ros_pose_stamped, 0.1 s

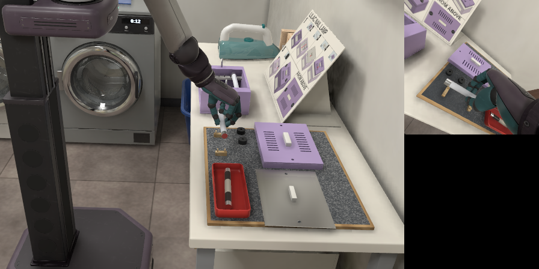R 471 -161 92, 0 0 -100, 100 1 0, 10, tips 14 34 124, 24 59 125, 6 59 125, -10 42 57, -22 42 51. Base. Camera 369 -1260 685, 4 86 -50, 100 -1 5
pose: {position: {x: 0.4709, y: -0.1606, z: 0.0917}, orientation: {x: -0.705, y: -0.709, z: -0.002, w: 0.001}}
gripper: {position: 0.0098}
thumb: {thumb_x: 0.0143, thumb_y: 0.0342, thumb_z: 0.1242}
index: {index_x: 0.0236, index_y: 0.0586, index_z: 0.1254}
middle: {middle_x: 0.0060, middle_y: 0.0593, middle_z: 0.1249}
ring: {ring_x: -0.0099, ring_y: 0.0416, ring_z: 0.0567}
little: {little_x: -0.0219, little_y: 0.0418, little_z: 0.0512}
base: {forward: 0.0000, left: 0.0000, turn_left: 0.000}

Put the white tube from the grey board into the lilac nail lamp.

pose: {position: {x: 0.4707, y: -0.1608, z: 0.0920}, orientation: {x: -0.705, y: -0.709, z: -0.002, w: 0.001}}
gripper: {position: 0.0000}
thumb: {thumb_x: 0.0178, thumb_y: 0.0633, thumb_z: 0.1121}
index: {index_x: 0.0207, index_y: 0.0436, index_z: 0.1197}
middle: {middle_x: 0.0051, middle_y: 0.0464, middle_z: 0.1181}
ring: {ring_x: -0.0099, ring_y: 0.0428, ring_z: 0.0555}
little: {little_x: -0.0215, little_y: 0.0417, little_z: 0.0512}
base: {forward: -0.0001, left: -0.0001, turn_left: 0.000}
